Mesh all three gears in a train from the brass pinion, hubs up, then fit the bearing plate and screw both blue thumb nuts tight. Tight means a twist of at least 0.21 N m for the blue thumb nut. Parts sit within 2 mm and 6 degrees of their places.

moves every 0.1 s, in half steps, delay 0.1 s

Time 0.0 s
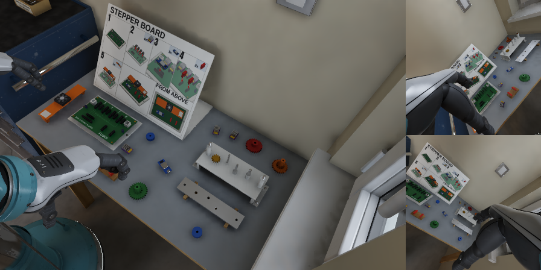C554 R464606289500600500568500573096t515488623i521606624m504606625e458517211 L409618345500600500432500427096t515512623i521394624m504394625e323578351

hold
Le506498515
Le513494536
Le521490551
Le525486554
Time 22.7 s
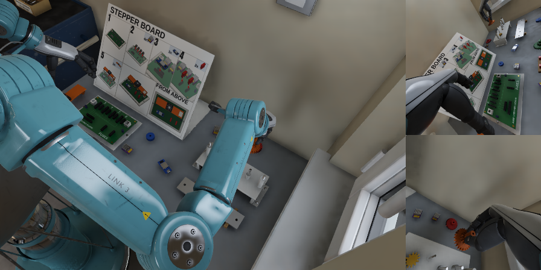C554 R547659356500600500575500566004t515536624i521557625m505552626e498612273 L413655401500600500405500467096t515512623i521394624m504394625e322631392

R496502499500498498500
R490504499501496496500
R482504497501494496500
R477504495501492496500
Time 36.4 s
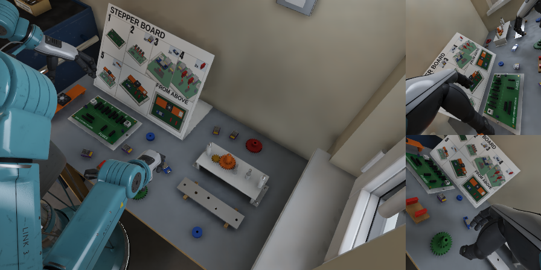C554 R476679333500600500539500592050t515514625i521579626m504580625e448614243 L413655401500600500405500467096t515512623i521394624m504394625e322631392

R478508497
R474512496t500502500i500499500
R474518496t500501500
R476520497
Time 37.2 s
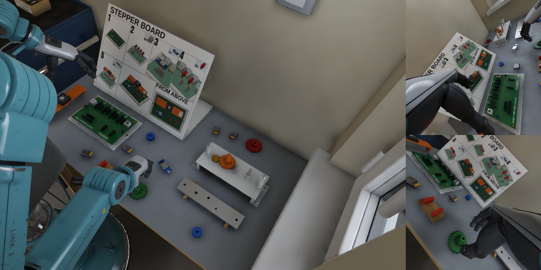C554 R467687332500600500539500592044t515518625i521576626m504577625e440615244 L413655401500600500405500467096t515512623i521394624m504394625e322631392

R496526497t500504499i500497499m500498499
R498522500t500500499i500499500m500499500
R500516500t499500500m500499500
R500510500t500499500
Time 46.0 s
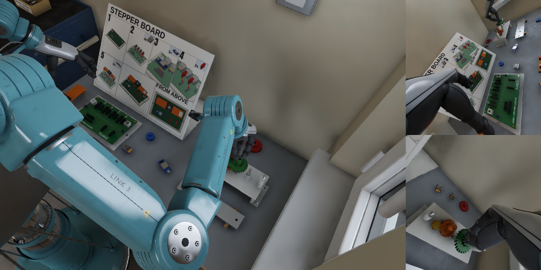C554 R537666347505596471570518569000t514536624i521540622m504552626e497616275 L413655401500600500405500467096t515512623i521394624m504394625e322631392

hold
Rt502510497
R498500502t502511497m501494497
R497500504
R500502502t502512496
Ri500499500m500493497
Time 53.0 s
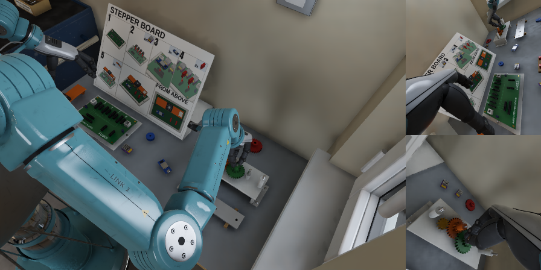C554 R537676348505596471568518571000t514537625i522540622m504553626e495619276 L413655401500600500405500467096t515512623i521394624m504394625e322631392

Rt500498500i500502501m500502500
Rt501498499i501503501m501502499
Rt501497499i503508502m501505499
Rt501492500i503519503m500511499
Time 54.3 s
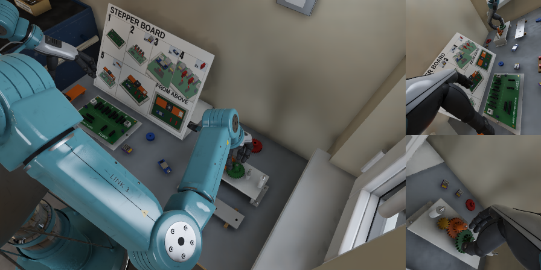C554 R537676348505596471568518571035t515522625i521572625m504572625e495619276 L413655401500600500405500467096t515512623i521394624m504394625e322631392

R498476500t500498500i500502500m500502500
R498472500t500499500i500501500m500501500
R500472500504502501500t500499500i500502500m500501500
R502474498512504502500i500501500
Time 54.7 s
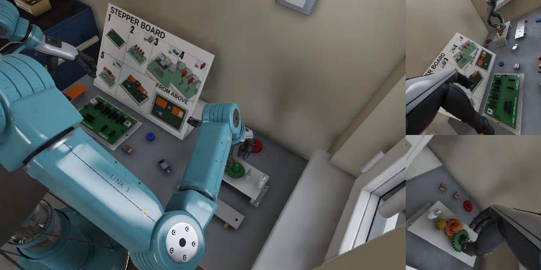C554 R536671348505596472569517571038t515520625i521573625m504573625e495617275 L413655401500600500405500467096t515512623i521394624m504394625e322631392

R506478499518506503500t500498500i500501500m500501500
R511482495520508503500t500499500
R512484498520508501500t500499500i500501500m500501500
R514488498520508501500
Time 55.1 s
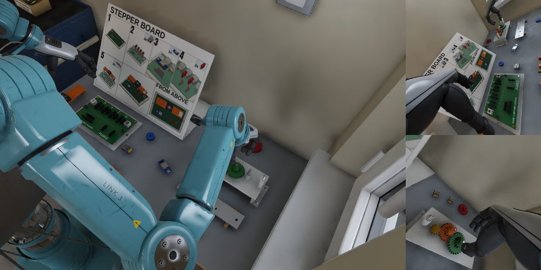C554 R538666348502599486572508569040t515519625i521574625m504574625e492619271 L413655401500600500405500467096t515512623i521394624m504394625e322631392

R514492498520508503500t500499500i500501500m500501500
R516496498516506502500
R514498498512504502500
R510500499508504501500
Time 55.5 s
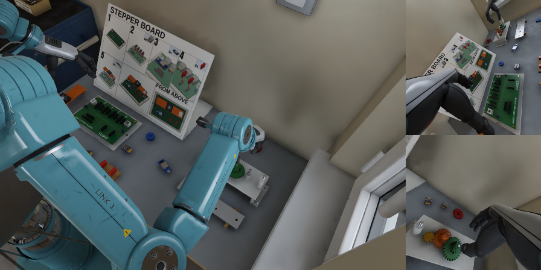C554 R541665348500600497575502567041t515519625i521575625m504575625e489620269 L413655401500600500405500467096t515512623i521394624m504394625e322631392

R506500499506502499500
hold
R500500500500500500500
hold
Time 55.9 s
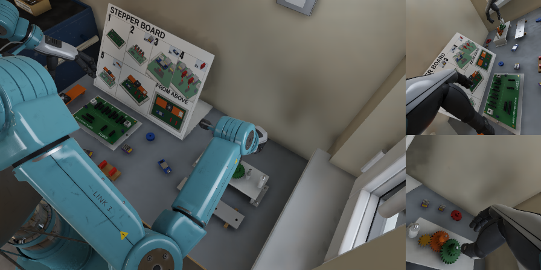C554 R542665348500600500575500566042t515519625i521575625m504575625e488621269 L413655401500600500405500467096t515512623i521394624m504394625e322631392

hold
R504500513500504500500
R508500525500510500500
R515504538500514500500
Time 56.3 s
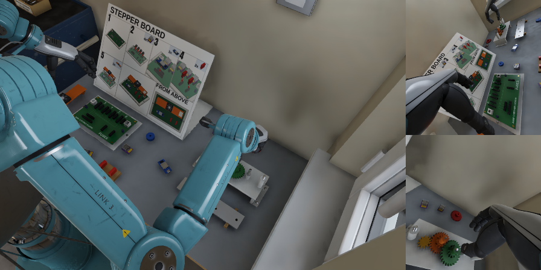C554 R543665351500600500578500563042t515519625i521575625m504575625e489622272 L413655401500600500405500467096t515512623i521394624m504394625e322631392

R517506547500518500500
R521506551500522500500
R521508551500524500500
R519512549500524500500
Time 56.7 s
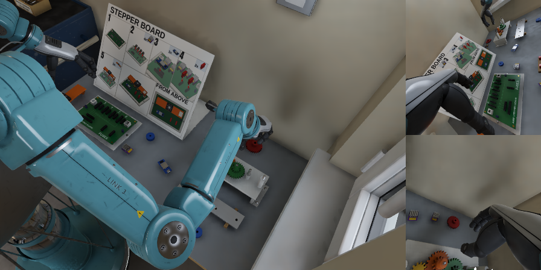C554 R547667361500600500586500550042t515519625i521575625m504575625e493625284 L413655401500600500405500467096t515512623i521394624m504394625e322631392

R520514545500522500500
R520520541500520498500
R519528537500518498500
R518538533500516500500
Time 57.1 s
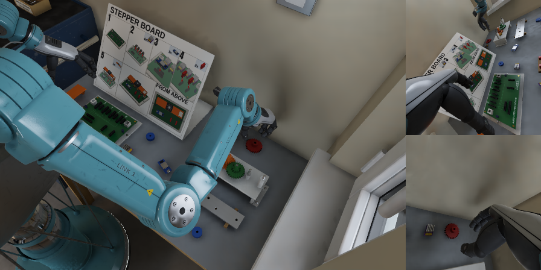C554 R551671370500600500593500537042t515519625i521575625m504575625e494628296 L413655401500600500405500467096t515512623i521394624m504394625e322631392

R516546529500514500500
R515548524500514498500
R511544520500512498500
R508532513500508500500
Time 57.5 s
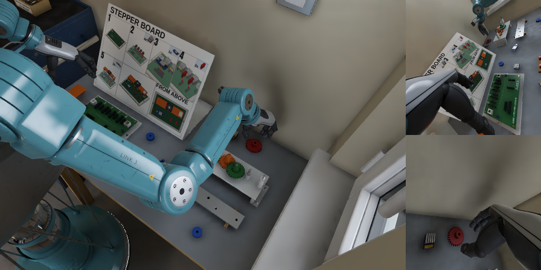C554 R554681375500600499596500527042t515519625i521575625m504575625e492631306 L413655401500600500405500467096t515512623i521394624m504394625e322631392

R505522509500506500500
R502512502
hold
hold
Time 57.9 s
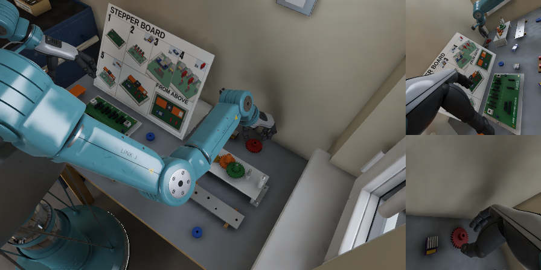C554 R555684376500600499597501524042t515519625i521575625m504575625e492631309 L413655401500600500405500467096t515512623i521394624m504394625e322631392

R502500500
hold
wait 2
R502504500502500498500
R506508503t500501500
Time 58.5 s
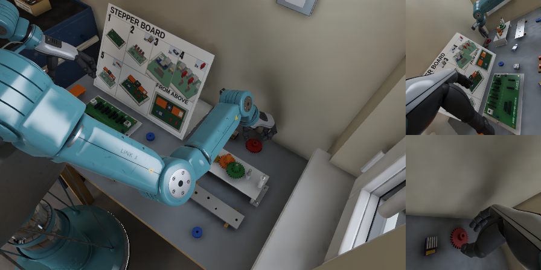C554 R555684376500600500597500524042t515519625i521575625m504575625e492631309 L413655401500600500405500467096t515512623i521394624m504394625e322631392

R506510503i500499500m500499500
R506508503t500502500
R506510501t501503500i500498500
R506510501t500501500i500499500
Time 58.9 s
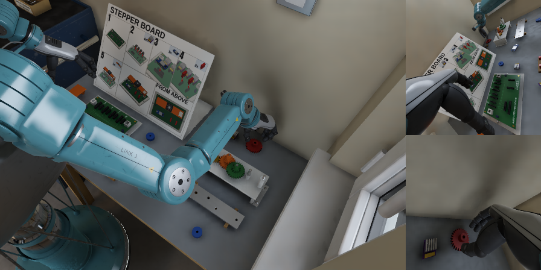C554 R557686377500600500597500524039t515520625i521574625m504574625e492631310 L413655401500600500405500467096t515512623i521394624m504394625e322631392

R506510501t500503500i500499500m500499500
R506510503t501508498i500495499m500497499
R504510503t500502500i500499500m500499500
R502512500t500505499i500496500m500498500
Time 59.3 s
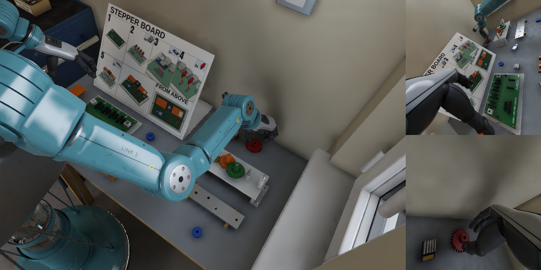C554 R558688377500600500597500524031t516526624i521571625m504572625e492631312 L413655401500600500405500467096t515512623i521394624m504394625e322631392

R502512500t499496501i500501501
R502512500
R500510502
R500510500
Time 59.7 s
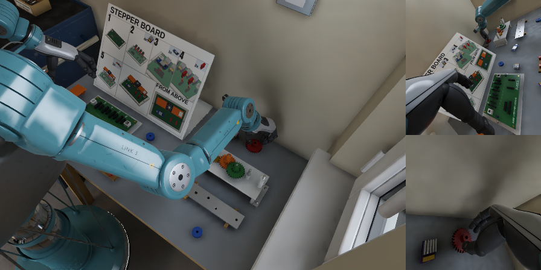C554 R558691377500600500597500524034t515523625i521571626m504571625e491632313 L413655401500600500405500467096t515512623i521394624m504394625e322631392

R500510500
R500510500
R500510500
R500508500
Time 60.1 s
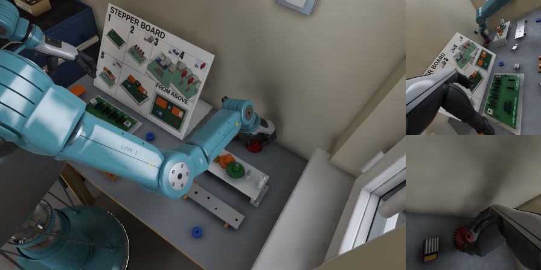C554 R558693377500600500597500524034t515522625i521571626m504571625e491632313 L413655401500600500405500467096t515512623i521394624m504394625e322631392

R500506500
R500506498
hold
R500504500
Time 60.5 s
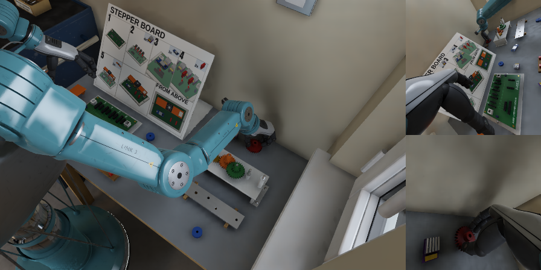C554 R558694377500600500597500524034t515522625i521571626m504571625e491632314 L413655401500600500405500467096t515512623i521394624m504394625e322631392

R500504500
hold
R500504500t501500500
R500506500
R500500500
hold
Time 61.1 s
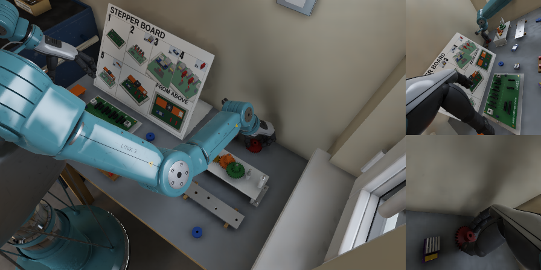C554 R558694377500600500597500524034t515522625i521572626m504571625e491632314 L413655401500600500405500467096t515512623i521394624m504394625e322631392

hold
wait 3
R498500502
R496498501t500503500i500496500m500498500
Rt500506500i500494500m500496500
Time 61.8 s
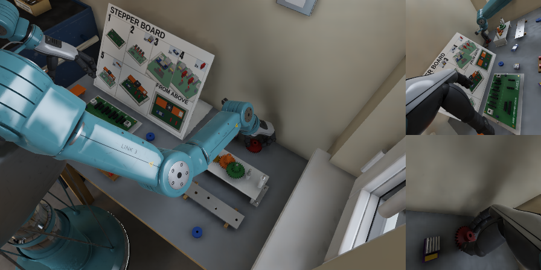C554 R558694377500600500597500524034t515522625i521571626m504571625e490632314 L413655401500600500405500467096t515512623i521394624m504394625e322631392

Ri500493500m500495500
Rt500505500i500493500m500495500
Rt500505500i500493500m500495500
Rt500505500i500493500m500495500
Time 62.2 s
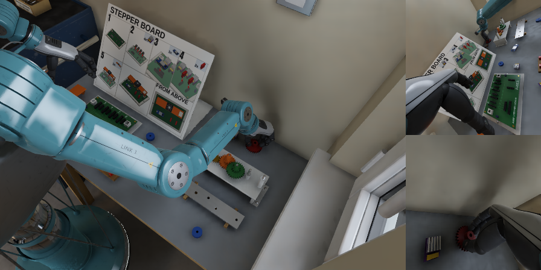C554 R558694377500600500597500524021t516528625i521563626m505566625e490632314 L413655401500600500405500467096t515512623i521394624m504394625e322631392

Rt500504500i500493499m500495500
Rt499500500i500498499m500495500
Rm500495500
Rt500500499m500495500
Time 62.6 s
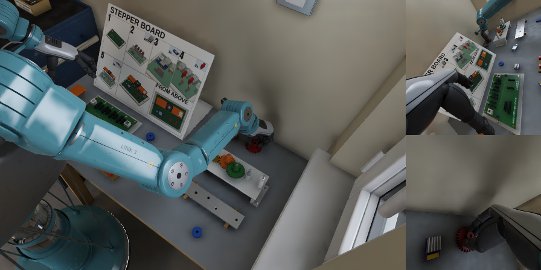C554 R558694377500600500597500524015t515530625i521559626m505560625e490632314 L413655401500600500405500467096t515512623i521394624m504394625e322631392

Rt501506498i500497499m500500499
Rt501514497i499492498m500499499
Rt501517495i499490497m500497498
Rt501515496
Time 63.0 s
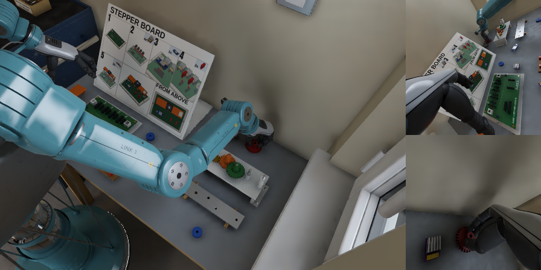C554 R558694377500600500597500524012t515532624i521558625m504559625e490632314 L413655401500600500405500467096t515512623i521394624m504394625e322631392

R500498500t501513496
R500494500t502512497i499491497
R500488500
R500482500t502511497
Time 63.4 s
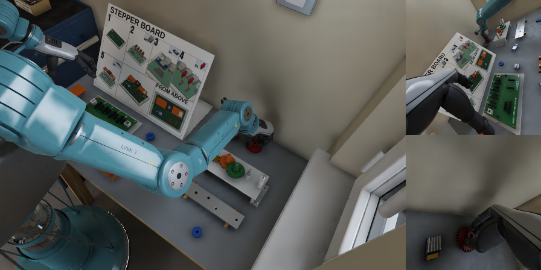C554 R558694377500600500597500524011t515532624i521558626m504559625e490632313 L413655401500600500405500467096t515512623i521394624m504394625e322631392

R499474494500494500500i500492497
R498464488500490500500
R497458475500488500500
R497458467500486500500
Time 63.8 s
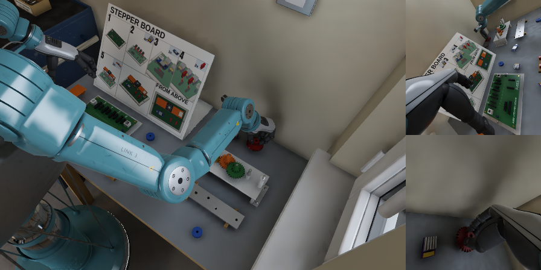C554 R557687376501600501596499529011t515532624i522558625m504559625e492631307 L413655401500600500405500467096t515512623i521394624m504394625e322631392

R495458463500484500500
R496460459500486502500t501514496i499491497
R494462459500484502500t501512496i499492497
R494464461500484500500t501513496i499491497
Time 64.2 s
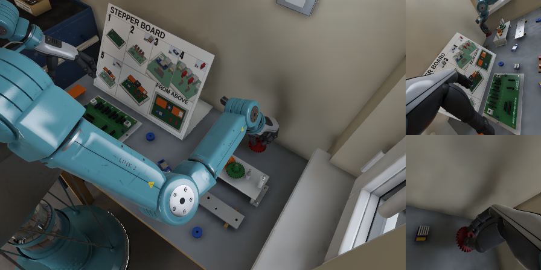C554 R556678367500600501592499539011t515532624i522558625m504559625e494628294 L413655401500600500405500467096t515512623i521394624m504394625e322631392

R494466461500484500500t501512497i499492497
R492470458500482502500
R492472456500482502500t501511497
R494470457500484500500t502511497
